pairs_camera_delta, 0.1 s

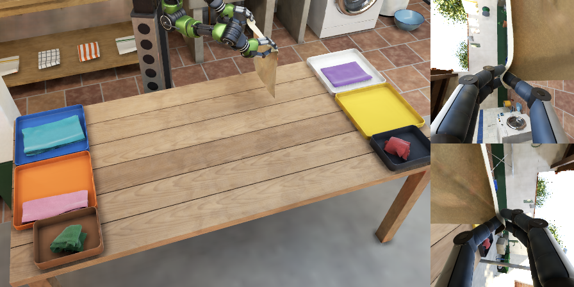R 260 -434 1813, 91 -12 39, 19 -71 -68, 0, tips 0 -8 145, 12 5 147, -12 6 147. L 172 -616 1986, 97 26 5, -21 63 75, 0, tips 0 9 146, 12 -3 147, -12 -4 148. Base. Camera 1393, 0 -67 -74

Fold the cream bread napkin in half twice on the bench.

R: position x=-1 y=+2 z=+1 rotation rx=-0.1 ry=+0.0 rz=+0.0 thumb thumb_x=+0 thumb_y=+7 thumb_z=-3 index index_x=+0 index_y=-6 index_z=-3 middle middle_x=+0 middle_y=-7 middle_z=-3 | L: position x=+1 y=+2 z=+1 thumb thumb_x=+0 thumb_y=-10 thumb_z=-5 index index_x=+0 index_y=+8 index_z=-4 middle middle_x=+0 middle_y=+9 middle_z=-4 | base forward=+0 left=+0 turn_left=+0.0
